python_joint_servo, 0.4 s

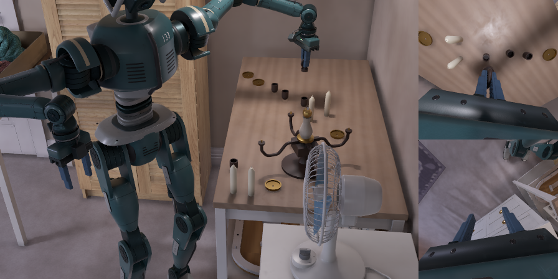R joints 79 95 -73 130 -88 89 -161, 316 -376 1082, 9 2 -100, -29 96 -1, 60. L joints 71 120 -93 80 103 -74 33, 117 716 1015, 0 0 -100, -97 24 0, 7. Torso joints 486. Base. Camera 1464 -779 1940, -68 50 -54, 61 79 -3
right.servo_j([1.376, 1.656, -1.278, 2.276, -1.528, 1.553, -2.812])
right.gripper.move(0.060)
left.servo_j([1.241, 2.097, -1.617, 1.388, 1.803, -1.284, 0.583])
left.gripper.move(0.007)
torso.move(0.486)
base.move(0.000, 0.000, 0.000)

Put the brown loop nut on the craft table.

left.servo_j([1.341, 2.010, -1.888, 1.146, 1.897, -1.146, 0.358])
left.gripper.move(0.005)
